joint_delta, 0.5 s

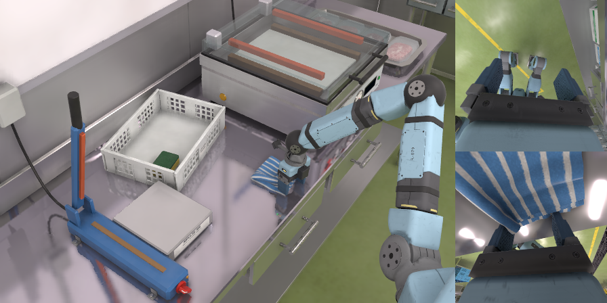R joints 24 134 -68 113 126 -48 30, 217 -741 866, 3 2 -100, -84 -55 -3, 70. L joints 89 9 -64 86 87 -115 76, 575 -14 1031, 0 0 -100, 0 -100 0, 94. Torso joints 119. Camera 609 421 2071, -11 -74 -66, -99 15 1

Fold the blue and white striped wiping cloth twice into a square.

R495499503500496501504501 L500500500500500500500500
